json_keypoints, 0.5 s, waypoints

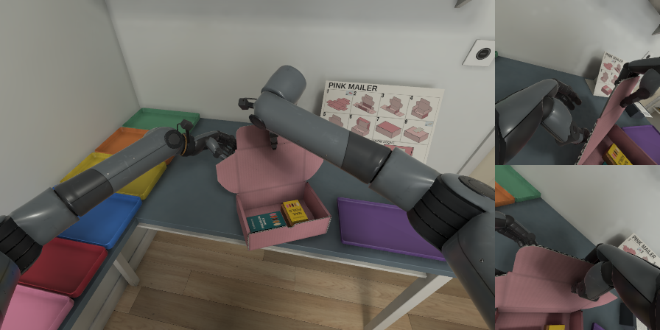R 700 23 997, -9 -1 -100, 100 0 -9, 0, tips 13 35 123, 23 46 122, 6 53 125, -14 60 123. L 682 134 955, -6 -86 -50, -100 2 8, 49, tips 15 -14 123, 27 -80 125, 6 -80 125, -16 -81 121. Base. Head 9 41. Camera 133 13 1402, 74 11 -66, 15 -99 0
{"right": {"points": [711.2, 23.4, 1116.0, 690.5, 22.6, 997.4, 710.4, 22.6, 995.6], "thumb": [12.8, 35.1, 123.4], "index": [23.4, 46.2, 122.0], "middle": [5.6, 52.9, 124.6], "ring": [-13.7, 60.0, 122.8]}, "left": {"points": [688.8, 237.2, 1015.4, 647.3, 134.4, 958.0, 716.3, 133.1, 952.1], "thumb": [15.3, -14.3, 123.2], "index": [26.6, -80.0, 124.8], "middle": [5.6, -80.2, 124.6], "ring": [-15.6, -80.7, 121.1]}, "base": [0.0, 0.0, 0.000], "head": [0.150, 0.720]}

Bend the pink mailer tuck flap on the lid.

{"right": {"points": [711.5, 24.3, 1115.8, 691.1, 24.5, 997.1, 711.0, 24.1, 995.4], "thumb": [24.9, 68.2, 108.4], "index": [23.4, 43.6, 121.0], "middle": [5.6, 44.0, 120.3], "ring": [-12.4, 45.6, 117.3]}, "left": {"points": [698.7, 213.7, 1015.3, 655.0, 110.6, 958.4, 729.0, 109.6, 952.0], "thumb": [20.2, -9.2, 123.3], "index": [26.7, -79.8, 124.8], "middle": [5.6, -80.4, 124.7], "ring": [-15.9, -80.5, 121.1]}, "head": [0.151, 0.720]}
